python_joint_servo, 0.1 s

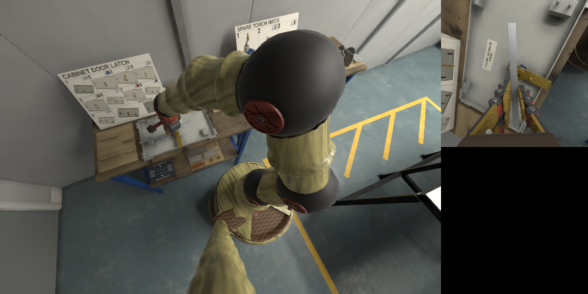R joints -27 -11 36 111 3 27 97, 467 229 94, 26 16 -95, -92 -27 -29, 13. Torso joints 148. Base. Camera 27 167 755, 35 -18 -92, -44 -90 0
arm.servo_j([-0.466, -0.198, 0.624, 1.934, 0.059, 0.474, 1.689])
arm.gripper.move(0.013)
torso.move(0.148)
base.move(0.000, 0.000, 0.000)

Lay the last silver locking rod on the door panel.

arm.servo_j([-0.385, -0.164, 0.591, 1.926, 0.021, 0.652, 1.862])
arm.gripper.move(0.007)
